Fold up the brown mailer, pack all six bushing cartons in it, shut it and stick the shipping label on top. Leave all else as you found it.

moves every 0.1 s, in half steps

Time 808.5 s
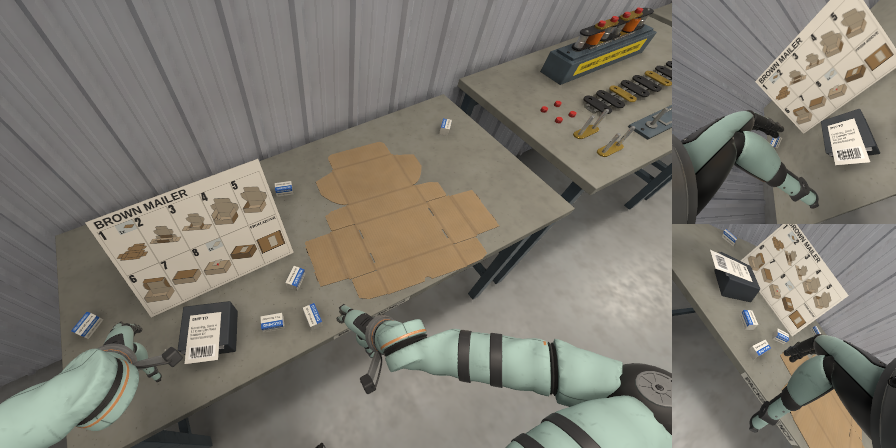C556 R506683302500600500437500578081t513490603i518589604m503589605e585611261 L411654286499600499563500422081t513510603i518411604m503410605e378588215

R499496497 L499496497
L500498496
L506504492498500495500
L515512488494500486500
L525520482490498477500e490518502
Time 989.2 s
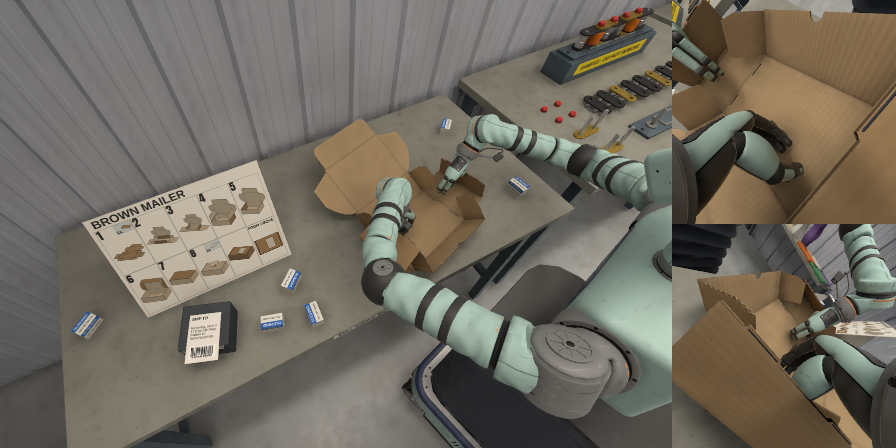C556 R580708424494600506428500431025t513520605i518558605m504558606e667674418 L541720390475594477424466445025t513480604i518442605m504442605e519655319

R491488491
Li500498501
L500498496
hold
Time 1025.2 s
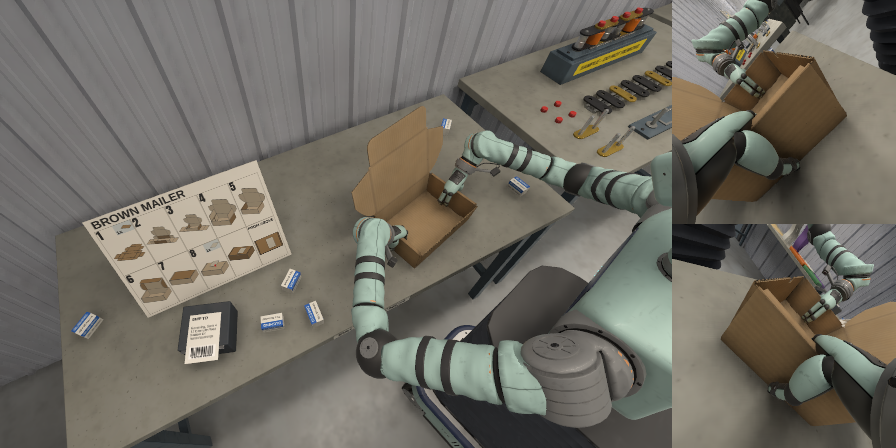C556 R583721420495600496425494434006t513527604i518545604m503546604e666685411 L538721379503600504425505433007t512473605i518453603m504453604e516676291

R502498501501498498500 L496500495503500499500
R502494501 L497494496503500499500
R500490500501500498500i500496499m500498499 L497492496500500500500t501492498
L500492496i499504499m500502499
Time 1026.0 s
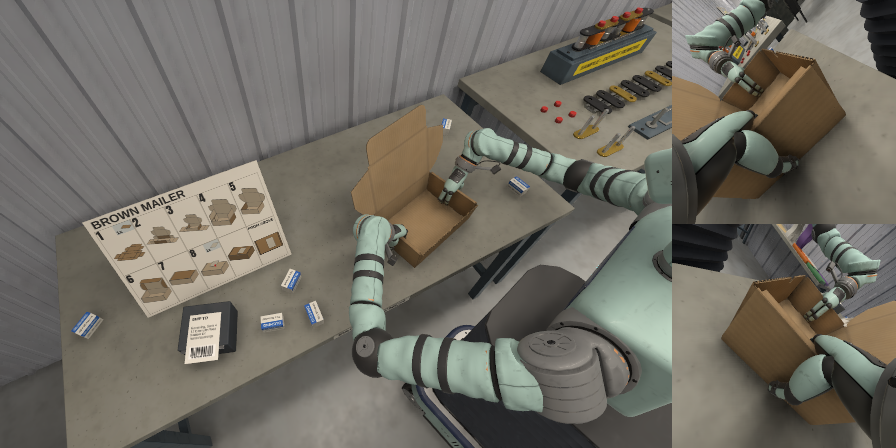C556 R583719420497600498426496433006t513528604i518546605m503547605e667683412 L538719378501600503425503433006t512470604i517452605m504452605e515674291

Rt500502499i500498499m500499499 Lt500497499i500502499m500501499
Rt500499500i501500500m500501500 Lt500501500i500499500m500499500
Ri501501500 L501498498t500501500
Rt500498500i500502500m500502500 Lt500502500i500498500m500498500
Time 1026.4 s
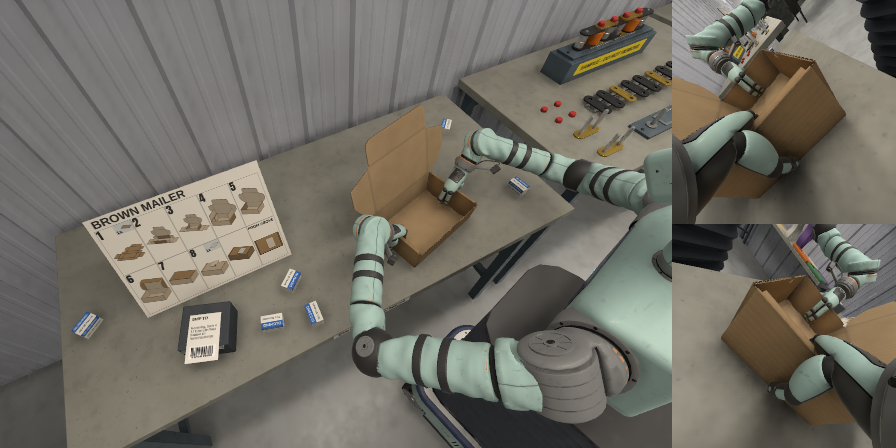C556 R583720420497600498426496433008t513527604i518547605m503548605e667683412 L538719378501600503425503433008t512471604i517451605m504450605e515675291

Rt500498500i500503500m500503500 Lt500503500i500498500m500498500
Rt500496500i500504500m500504500 Lt500504500i500496500m500496500
Rt500494501i500510500m500510500 Lt500507500i500492500m500492500
Rt500496501i499510500m500508500 Li500492500m500492499
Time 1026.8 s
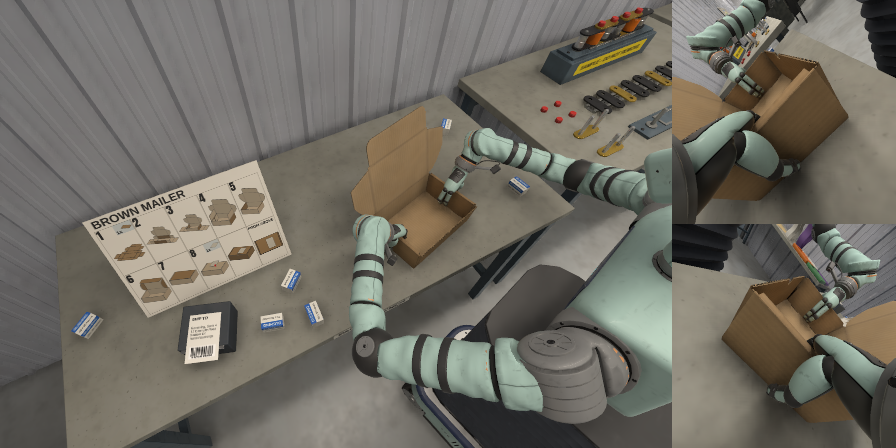C556 R583720420497600497426496433017t513523604i518553605m503553605e667683412 L538719379502600503425503433017t512475605i517446605m504446605e515675291

Ri499507500m500505500 Li500493500m500493499
Ri500501500 Li500495500
Lm499499500
L503498499i500501500
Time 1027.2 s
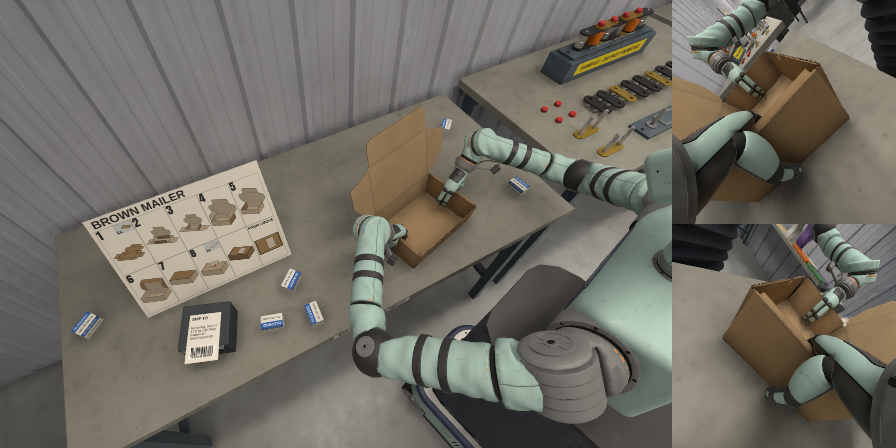C556 R583720420497600497426496433025t513521605i518558605m503558605e667683412 L538719379502600503425503433028t512479604i517438605m504439605e515675291

R501494498i500499500 L503494499i500503500m499502500
R501490498 L501490498t501500500i500504500
R502490496 L502490496m500503500
R502492496 L502490496t501496499i500501500m501500500
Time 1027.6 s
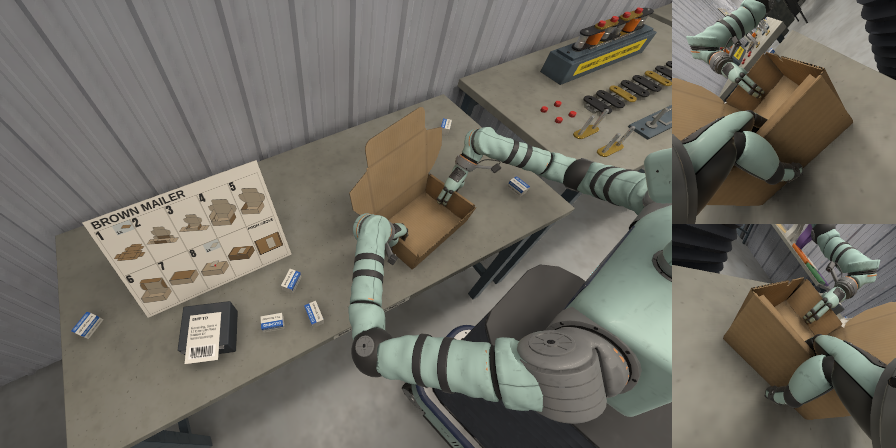C556 R583718420497600497426496433024t513521605i518558605m503558605e667683413 L538718379502600503425503434027t513480605i517441605m503440605e514674291

R503492499 L499492497t501489498i500505499m501502500
Lt501483495i500508498m501503499
L501496498t501486496
Lt500492498i500507498m500503499
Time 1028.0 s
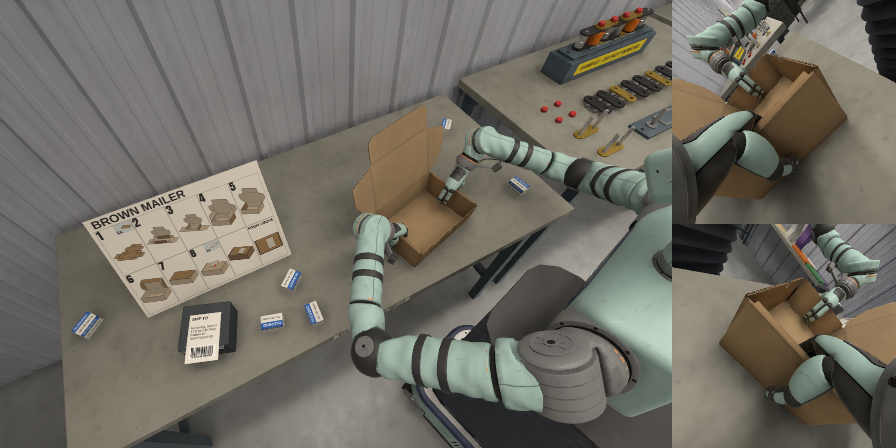C556 R583718420497600497426496433024t513521605i518558605m503558605e667682413 L538718378502600503425503433015t513471603i517444604m504442604e514674291

Lt499501501i500502500m500501500
Lt499504502i500500501
Lt499505502i500498501m500499501
L501500498
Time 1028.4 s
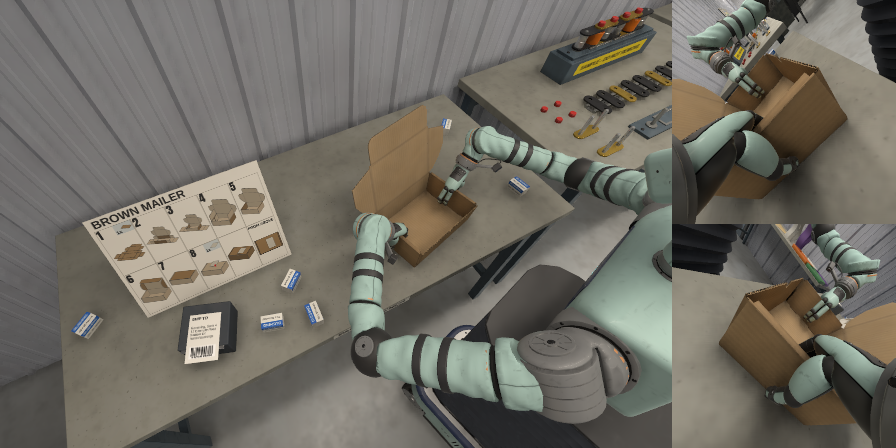C556 R583718420497600497426496433024t513521605i518558605m503558605e667682413 L538717378502600503425503433015t512472604i518445605m504444604e514674291

L500502500m500500501
L502502501
L501504498
hold
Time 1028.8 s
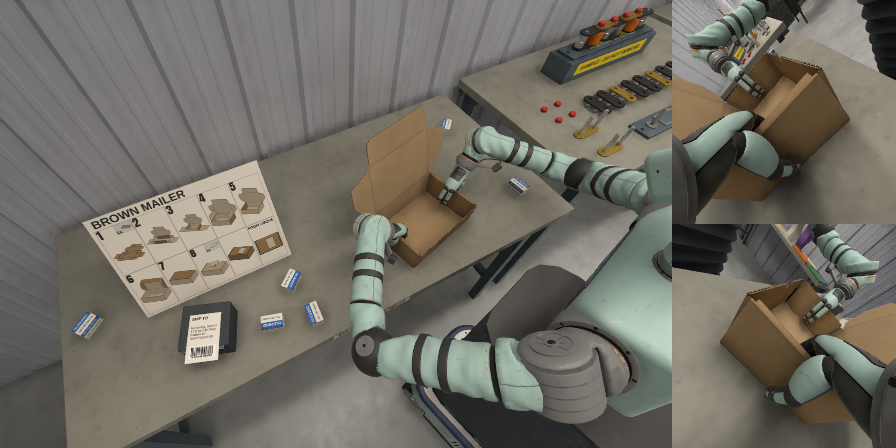C556 R583718420497600497426496433024t513521605i518558605m503558605e667682413 L538718379502600503425503433018t512474604i518444605m504443605e515674291

L502500496t501500500
L502500496
R501496498
L501498498
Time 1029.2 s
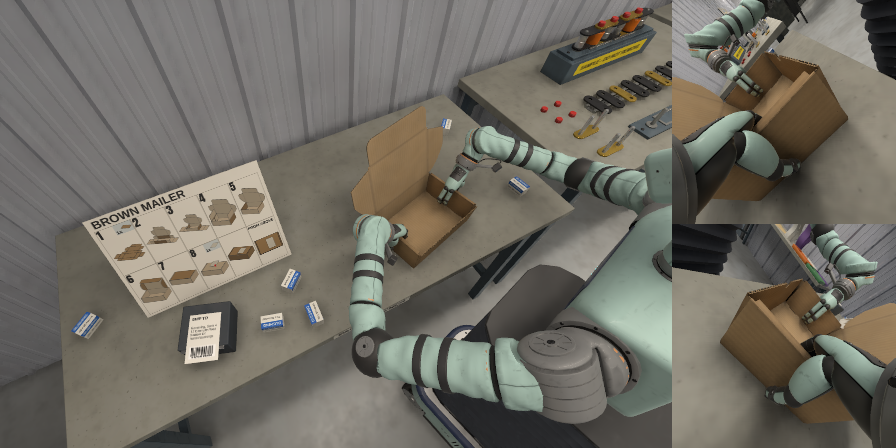C556 R583718420497600497426496433024t513521605i518558605m503558605e667682413 L538719378502600503425503433018t513474604i518444605m504443605e515674291

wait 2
L499500497t501490497i500506498m500503499
L497502496t502478492i499514496m500507498
L497502496t504469484i499521491m500511495
L499500497i499518492
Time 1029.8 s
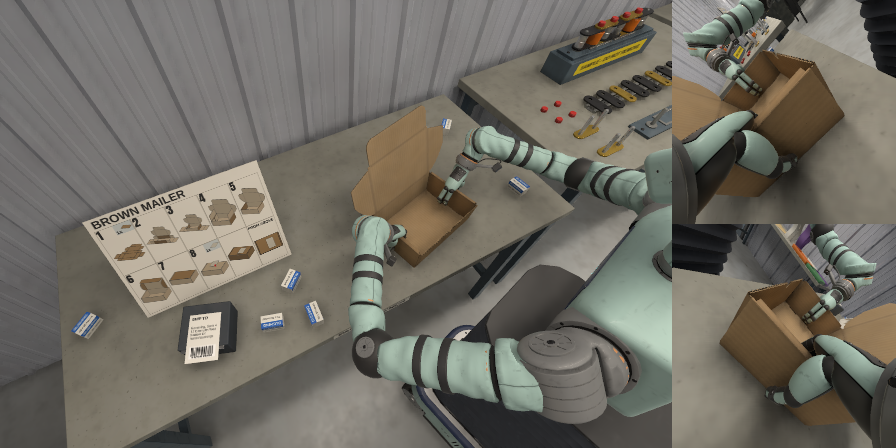C556 R583718420497600497426496433024t513521605i518558605m503558605e667682413 L537720378502600503425503433004t513466602i517450604m504449604e515675290

Lt503474486i500518492m500507497
hold
Lt504475486
L501500498
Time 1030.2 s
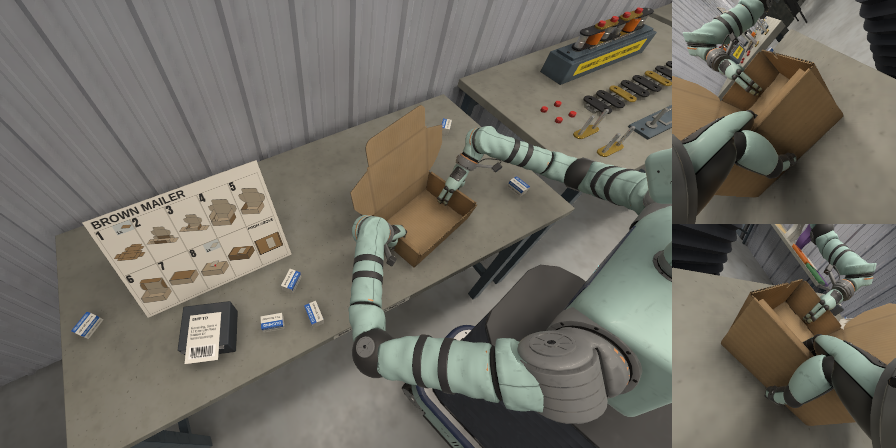C556 R583718420497600497426496433024t513521605i518558605m503558605e667682413 L537720378502600503425503434003t513466602i515450603m504449603e515674291

hold
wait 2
L501508498503502499500
L501514498
L502518496504500497500
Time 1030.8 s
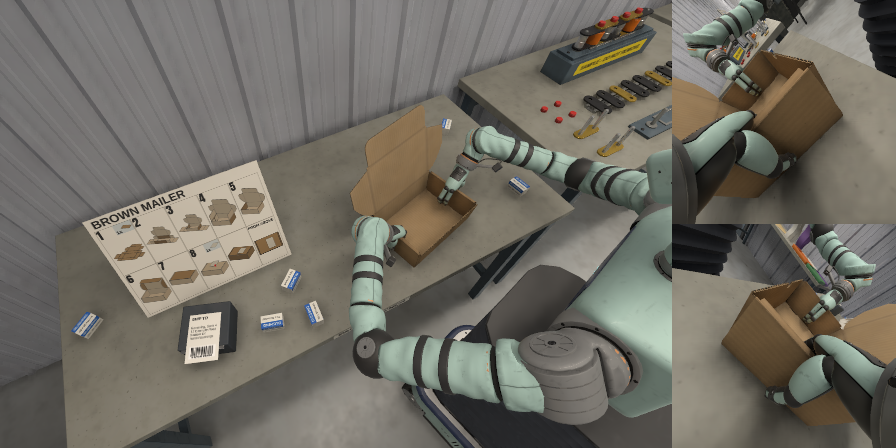C556 R583717420497600498426496433024t513521605i518558605m503558605e667682413 L537720378502600503425504434003t513466602i515450603m504450603e515675291

L501524498
L501526498502500496500
L501530498502500496500
L500532500
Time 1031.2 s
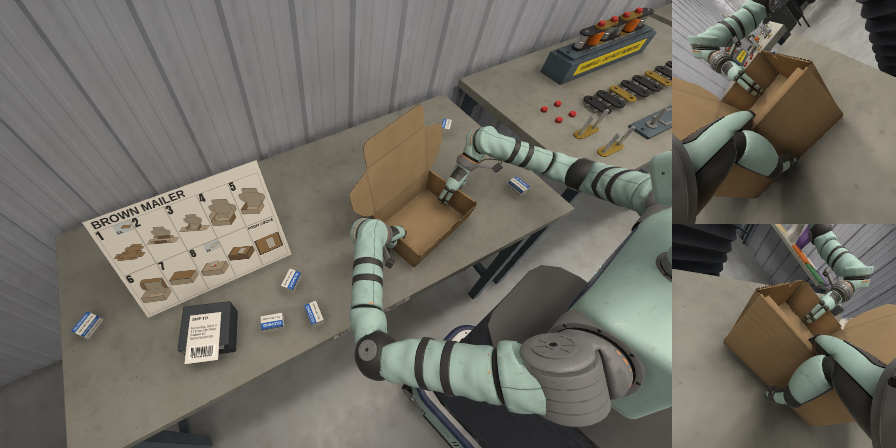C556 R584717420497600498426496433024t513521605i518558605m503558605e667682413 L537720378504600506425507434003t512467602i515451603m504450603e516676290

L498532499501500498500
hold
hold
hold
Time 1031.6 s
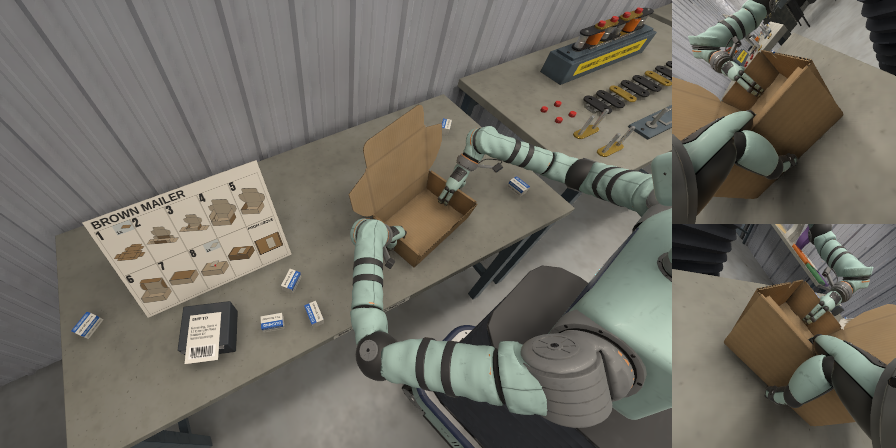C556 R584717420497600498426496433024t513521605i518558605m503558605e667682413 L537720378504600506425507434003t513467602i515452603m504451603e516676290

L499530497
hold
R497502501 Lt504476488i502513495m500504499
R497510501 Lt503482492i502509497m500502500
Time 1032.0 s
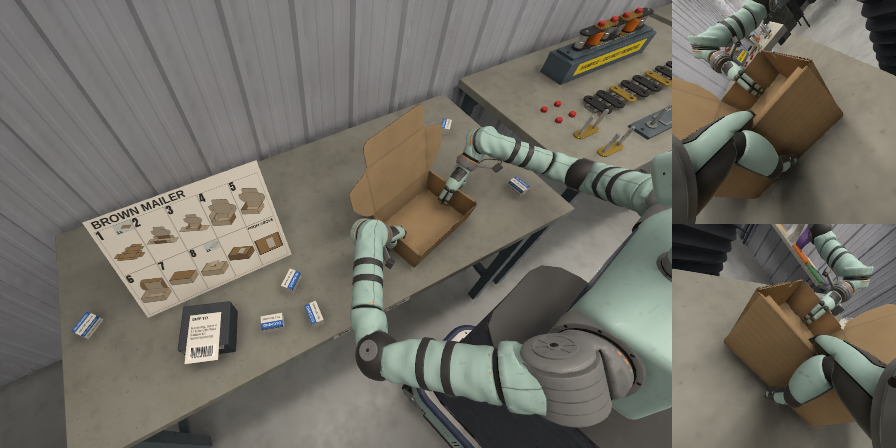C556 R584718420497600498426496433024t513521605i518558605m503558605e667682413 L537720378504600506425507434003t513467603i515452603m504451603e516676290

R497514501 L499532497t502486494i502506498m500501500
R497514501499502502500 L499532497502500496500t502489496i501504499m500499501
R496514500498502504500 Lt501490497i501503500
R496512500 L498532495t501491498i500501500m500498501
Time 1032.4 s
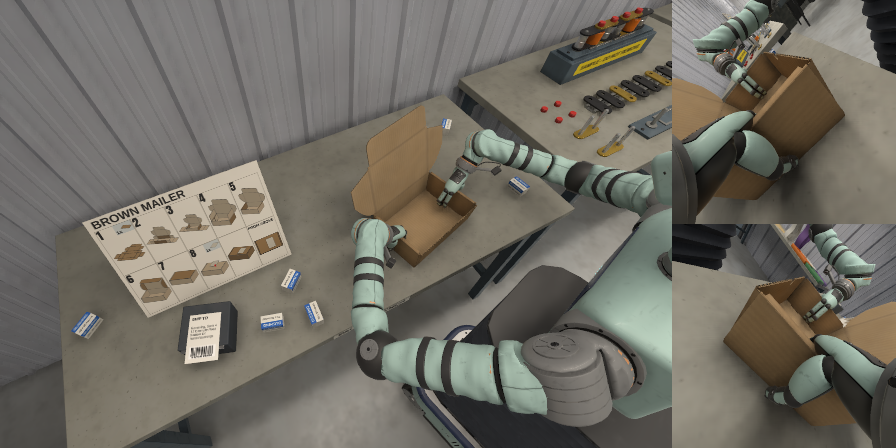C556 R583721420495600497425494434024t513521605i518558605m503558605e667684412 L538721379504600506425507434006t513470603i517453603m504450604e516676291

R497508501 Lt501491497
R498506499 Lt501491497
R497506501 L497530494i500499500m500499500
Lt501492498
Lm500499500
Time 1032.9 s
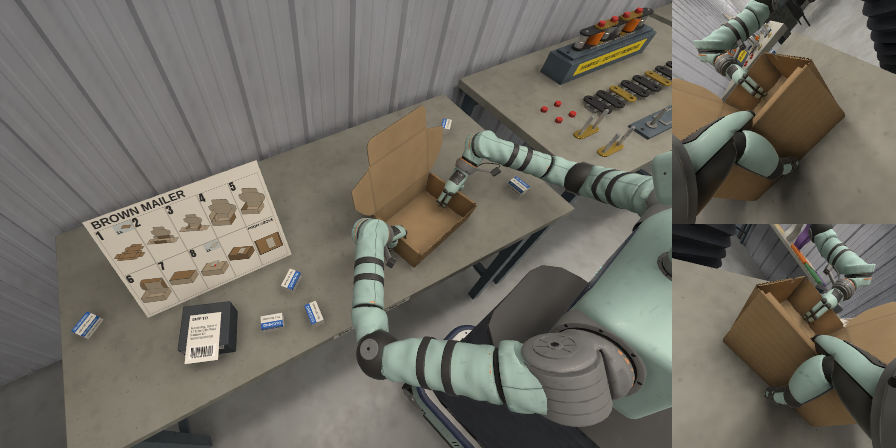C556 R583721420495600497425494434024t513521605i518558605m503558605e667684411 L538721379504600506425507434008t513471604i517452604m503449604e516676291

hold
hold
L497532494
L497534494t501492498
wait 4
L496526495
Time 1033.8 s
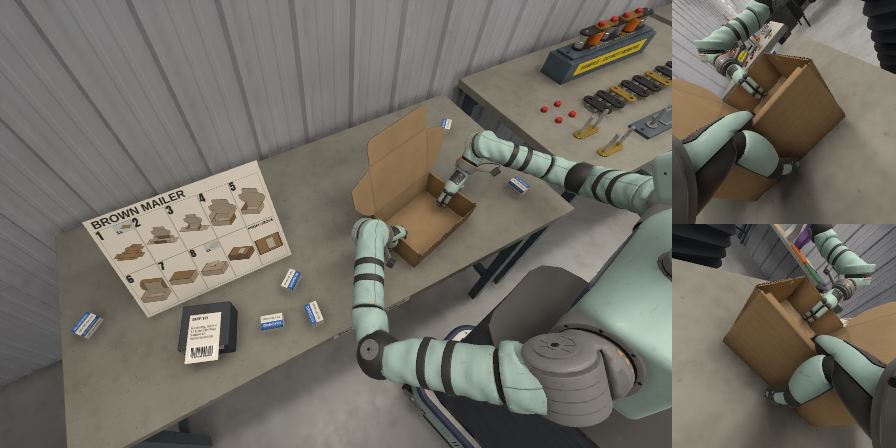C556 R583721420495600497425494434024t513521605i518558605m503558605e666684411 L538721379504600506425507434009t512472604i517451604m503448604e516676291

L497516496501500498500
L500510496
L500502496501502498500
hold
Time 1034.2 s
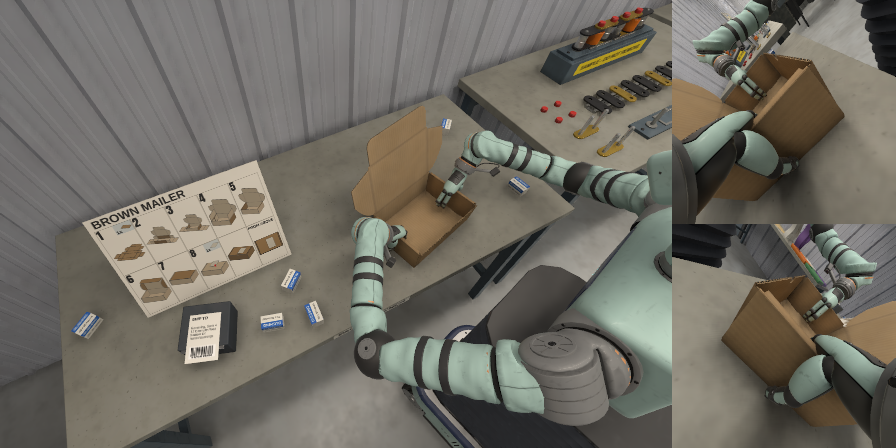C556 R583721420495600497425494434024t513521605i518558605m503558605e667685411 L538720378504600505425506434009t512471604i517451604m503448604e515676291

L501502498503500499500t501492498i500502500m500501500
hold
hold
R502500501499500497500t500503500i500497500m501497500 L501502498500500500500t501490497i500503499m500501500
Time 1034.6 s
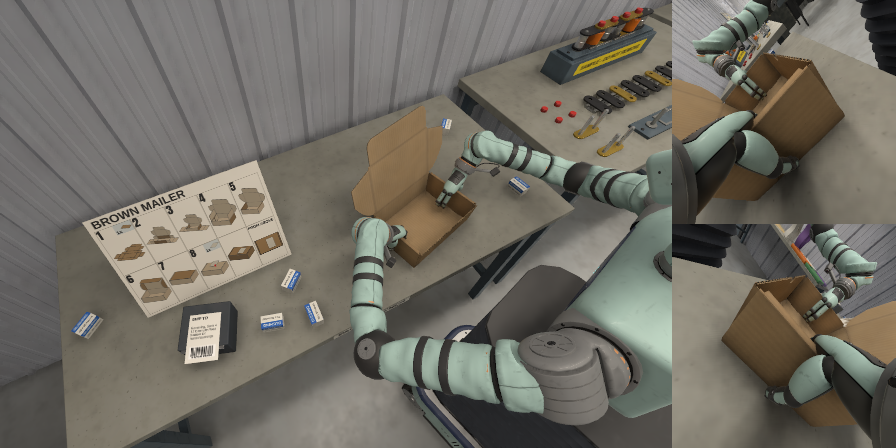C556 R583721420495600497425495434024t513521605i518558605m503558605e667685411 L538720378503600505425506434008t512471604i517451604m504449604e515676290

R502498501t500506500i500495500m501495500 L501500498t502488496i500505499m500502500
R500498500m500495500 L503498499500500500500t502488496
Rt500505500i500495500m500495500 Lt502487495i500505498m500502499
R502498501t500501500i500495500m500495500 L498498504i500505498
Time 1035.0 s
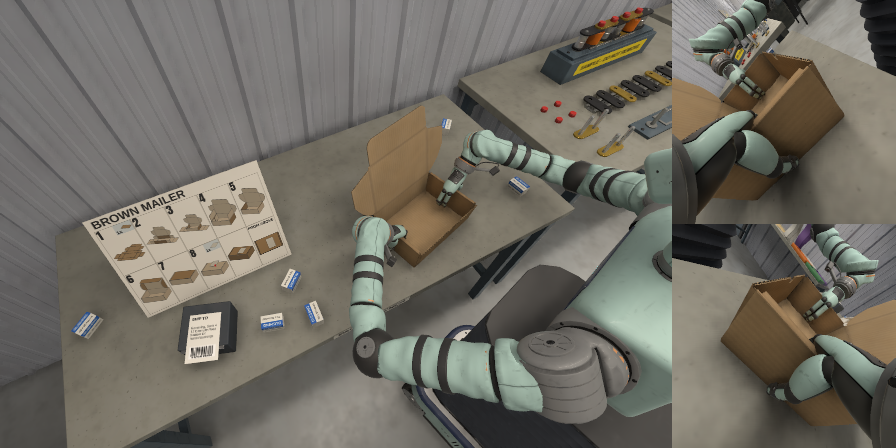C556 R583721420496600497425495434014t513525605i518552605m503552605e667684412 L538720379502600504425504434006t513470604i518452604m504451604e515675291

R501498503500504500500i500495500m500495500e496506495 L495498509501504498500t501487496m500502500
R499498506500508500500i500495500m500495500 L490498520501508498500
R499498511500510500500i500495500m500495500 L482498527503512499500m500501500
R498498512500514500500i500494500m500495500 L478498534503514499500
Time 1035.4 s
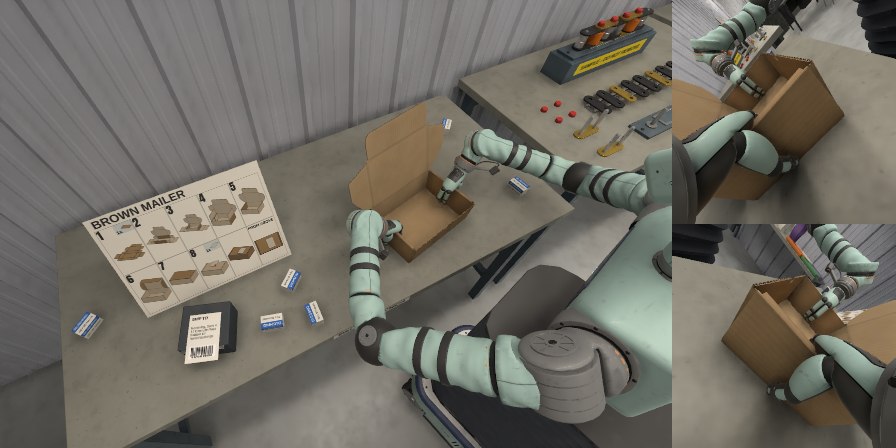C556 R582721422496600497421495439009t513525605i518547606m503547606e667685411 L534720384503600504421505439005t513470604i518452604m503451604e516675296

R496498512500516500500t500503500i500496500m500498500 L475498539500516500500i499506498
R495498513500516500500t501508498i499496498m500498498 L473500543500516500500
R494498515500516500500t501513496i499494496m500498497 L475500543502516501500
R495500513500516500500t501515495i499492496m500496498 L478498538502514501500
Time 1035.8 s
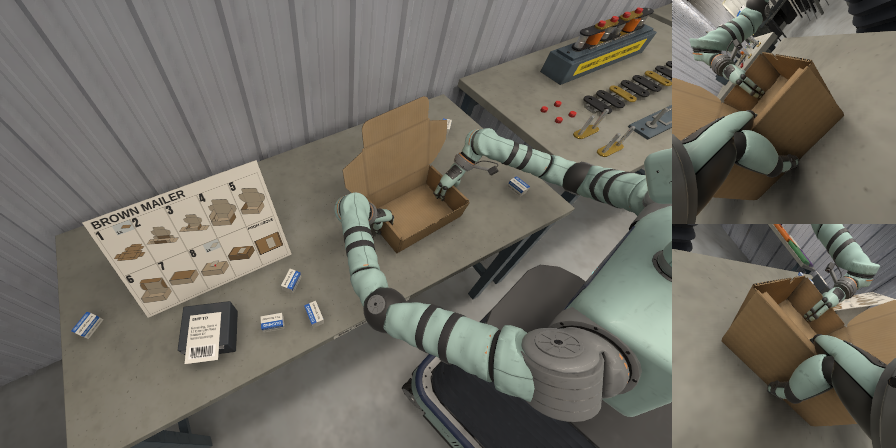C556 R581721426496600497414496449005t513528604i518545605m503546605e667685411 L529720393503600503413505450005t513469604i517452604m503451604e521671311

R497500510500514500500m500496498 L483498532501512498500
R497498505502508501500i499491496m500495498 L488500523500508500500
R499500502502504501500 L494504512502504501500
L498504504
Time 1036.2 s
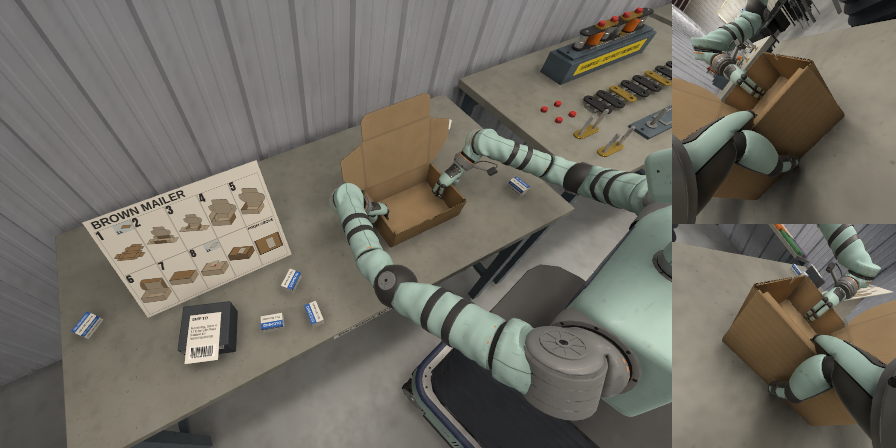C556 R581721427496600498411496454005t512528604i517545605m503545605e667685411 L526720398504600503411505455005t513469604i517452604m503451604e527666322

R499500497499502502500
hold
R500500500500500500500
Rt501511497i500494498m501497499 L501504498500500500500t501490497i500504499
R500504500t500504499i500498499m500499499 L501506498t500497499i500502499
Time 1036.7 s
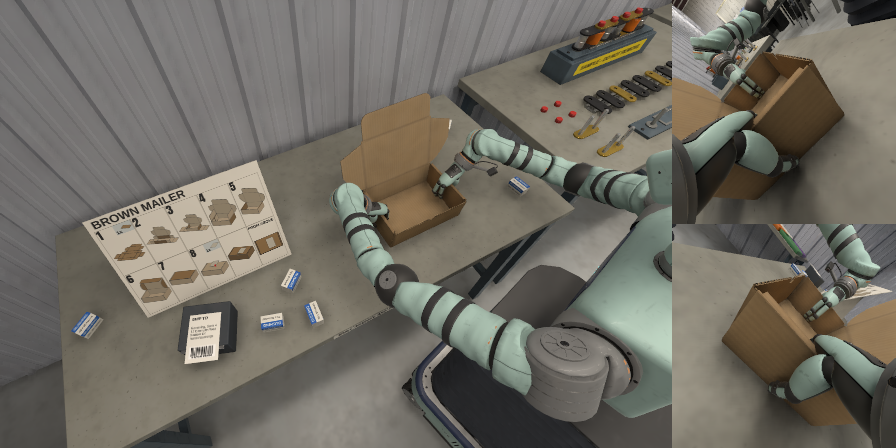C556 R581721427496600498411495455005t512528604i517545605m503545605e667685411 L526720398503600503411504455006t513470604i517452604m503451604e527666322

R500506500t500499500i500501500m500501500 L501508498t500501500i500499500m500499500
R501506498t500499500i500501500 Lt500501500m500498500
Rt500498500i500502500m500502500 Lt500502500i500498500m500497500
Rt500498500i500502500m500503500 Lt500502500i500497500m500497500
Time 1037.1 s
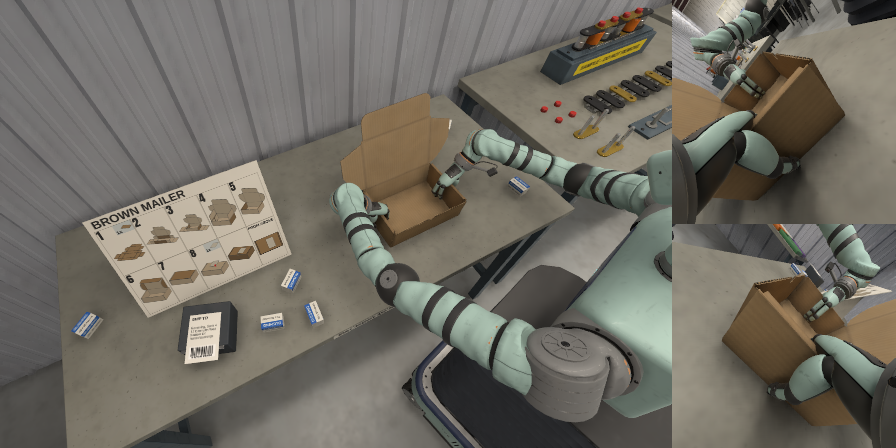C556 R581721427496600498411495455009t512525605i517547605m503547605e667685411 L526720399504600504411505455010t513472605i517450604m503449604e527666323

Rt500494500i500508500m500508500 Lt500507499i500493500m500494500
R501502498t500491499i500512500m500512500 L499504497t500510500i500491501m500492501
Rt501494499 L499502497t500508500
R501500498t501497500i500507500 L499500497
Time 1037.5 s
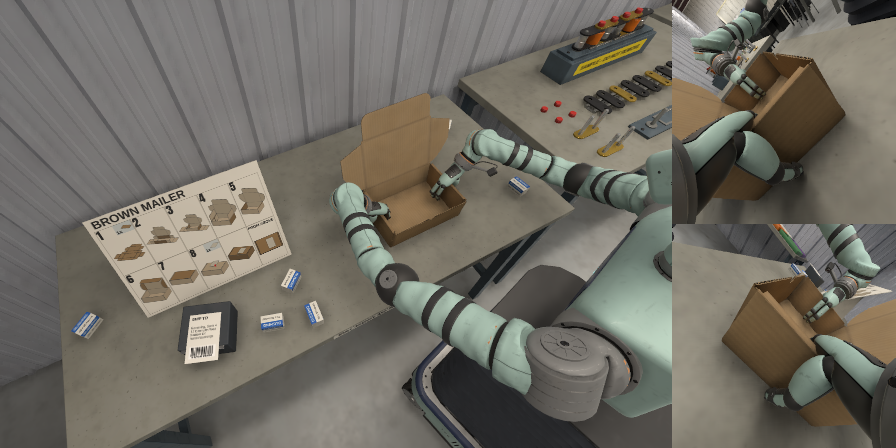C556 R580721427496600498411495455027t512518604i517558605m503558605e667685411 L526720399504600504411505455026t513481604i517442605m503441605e527666323

Li500498500
R501500498 L500500496
Rt500501500
hold
hold
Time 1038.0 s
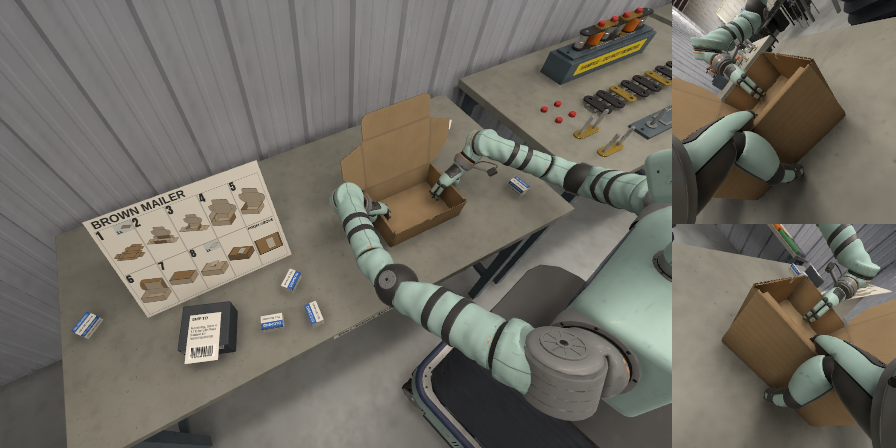C556 R580721427496600498411495455028t513518604i517559605m503559605e667685411 L526720399503600504411505455028t513482604i517441605m503441605e527666322

R501492498 L500492496
R501484498 L500484496
R499474497 L499474497
R500468496 L502468496
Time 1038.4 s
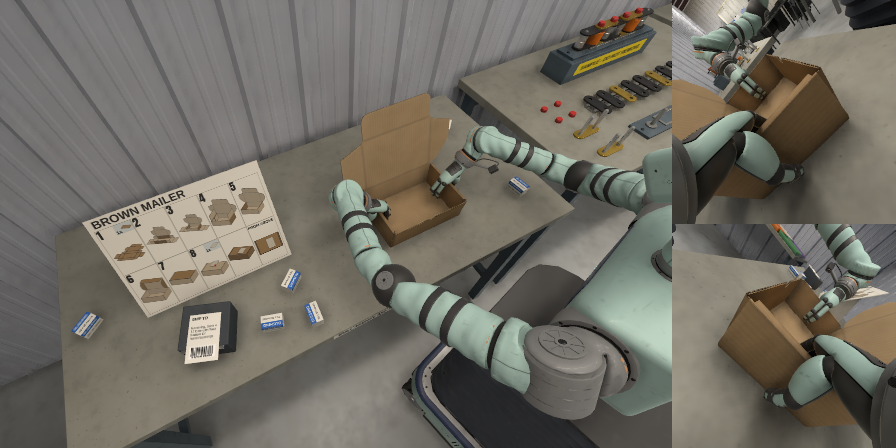C556 R580718427496600498411495455028t513519604i517559605m503559605e668684412 L526717399504600503411505455028t513482604i517441605m503441605e526665321

R502478496 L503478495
hold
hold
hold
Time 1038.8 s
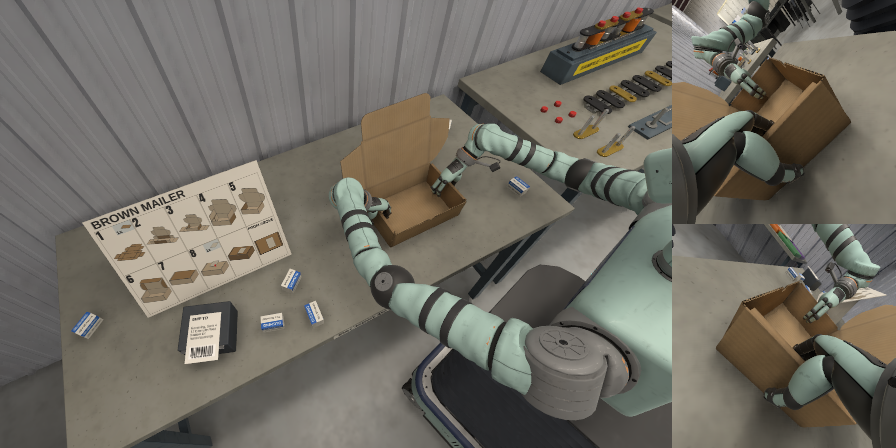C556 R581716427496600498411495455028t513519604i517559605m503559605e668683413 L526715398504600503411505455028t513482604i517441605m503441605e525665321

R498476499t500494500i500507500m501507500 L503482499t500505500i500494500m500494500
R497450501t500488500i500512500m501512500 L504468497t500511500i500488500m500488500
R509434505t500483500i500517500m500517500 L501460494t500512500i500487500m500487500
R523426512t500482500i500518500m500518500 L497456492
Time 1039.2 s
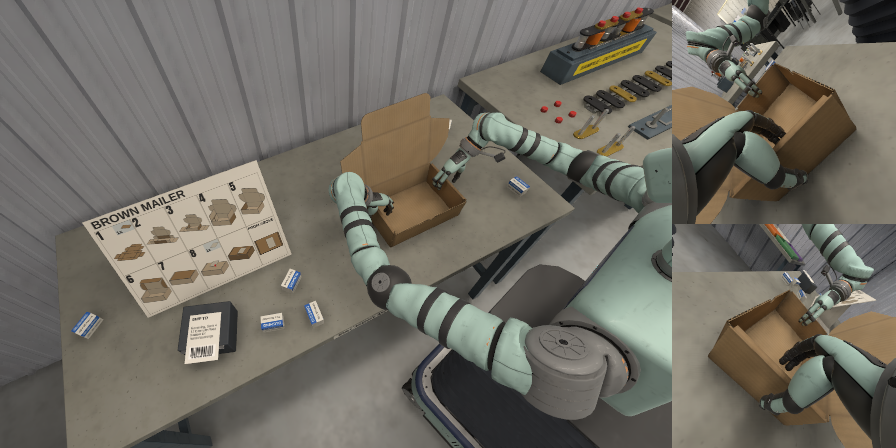C556 R582705428496600498411495455054t513506605i517573605m503573605e669678416 L526709398503600503411505455049t513491605i517429605m503429605e523663319

R546442533t500485500i500512500m500515500e525470517 L498448490t500505500
R567464553i500509500e537476510 L498444487
R576480566499504502500e544480507 L489452474
R571490571498512504500e539486502 L477466457
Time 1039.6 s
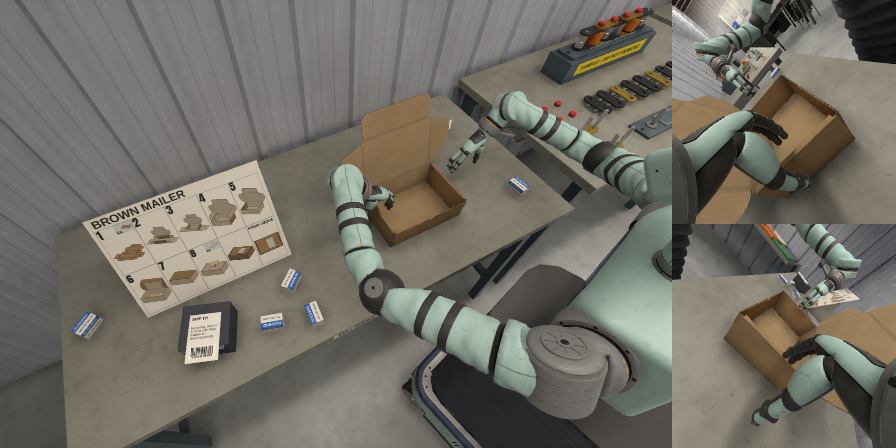C556 R596698441494600498410494457078t513494604i517585605m504585605e678672419 L524698394503600504411504455055t513495605i517427605m503427605e518659315

R551494571495530504500 L469480448
R528494571494546508500 L465490446
R512496565494552512500 L464496443497500501500e477494457
R501500555495554513500 L463500440
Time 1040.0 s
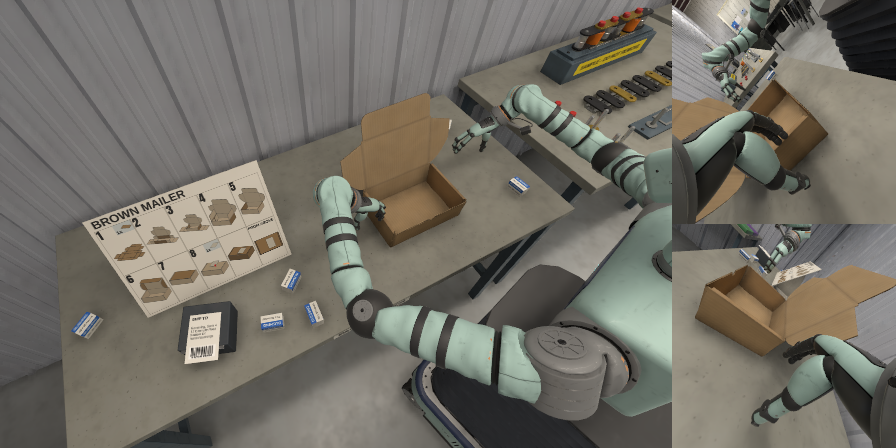C556 R601697456486599496402485490078t513494604i517585605m504585605e684672417 L516697382502600503411503455055t513495605i517427605m503427605e512659304

R497500550495554513500 L465500437
R495496549494554515500 L466498435
R496496547494556515500 L464496439
R496496547495556513500 L462496442499500502500
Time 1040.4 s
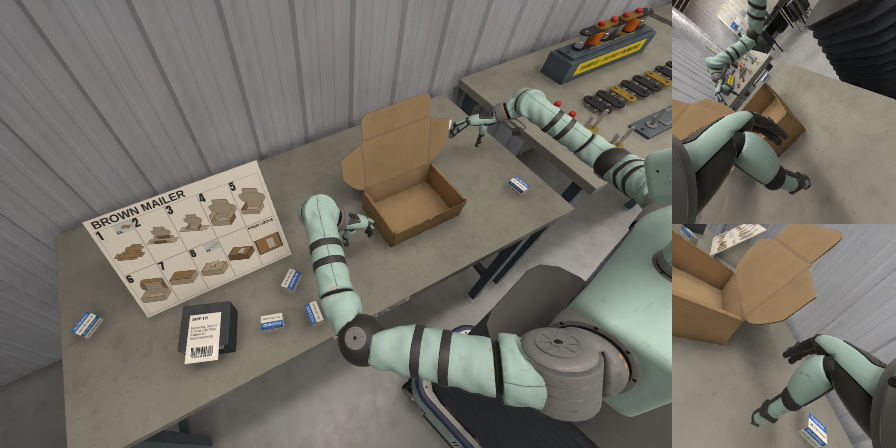C556 R600697468474597499408476532078t513494604i517585605m504585605e686675415 L508697369502600503411503455055t513495605i517427605m503427605e508659292

R497496548495556513500e491518491 L462500442
R497496548494556515500e487520491 L465502441
R497498548494554515500e483518493 L465500441
R496498547494554515500e476520494 L467498442497500501500
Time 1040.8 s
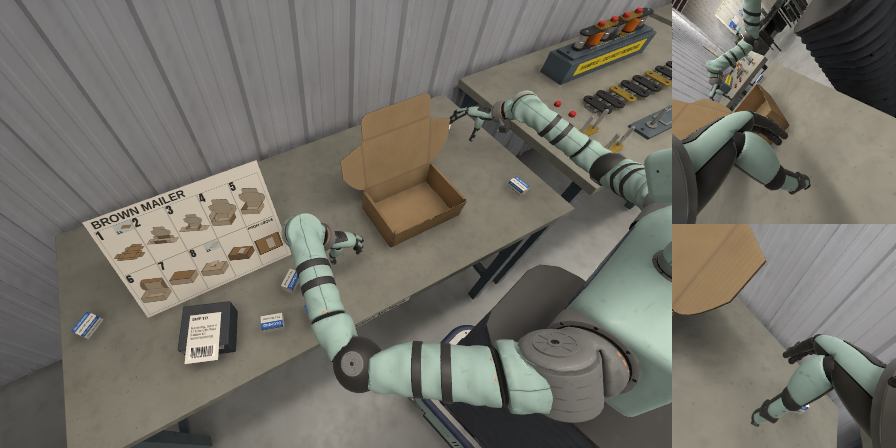C556 R600697480465594506432470567078t513494604i517585605m504585605e685678414 L500697356501600503411502455055t513495605i517427605m503427605e506658282

R494498546495556513500e465522493 L467494442
R494498546495556513500 L466492440
R495498549494556515500 L465496441499500502500
R497496550495556513500 L464500443
